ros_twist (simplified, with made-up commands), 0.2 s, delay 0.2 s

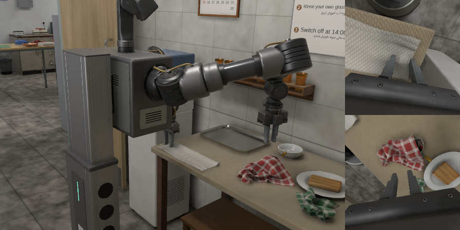R 493 -365 182, 0 0 -100, 94 -35 0, 24. L 394 159 14, 0 1 -100, 1 100 1, 33. Base. Camera -636 -1086 689, 61 73 -31, 77 -64 2

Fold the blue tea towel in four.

right_twist: {linear: {x: 0.000, y: 0.000, z: 0.000}, angular: {x: 0.00, y: 0.00, z: 0.00}}
right_gripper: {position: 0.024}
left_twist: {linear: {x: -0.002, y: -0.013, z: 0.000}, angular: {x: 0.00, y: 0.00, z: 0.00}}
left_gripper: {position: 0.021}
cmd_vel: {linear: {x: 0.000, y: 0.000}, angular: {z: 0.00}}
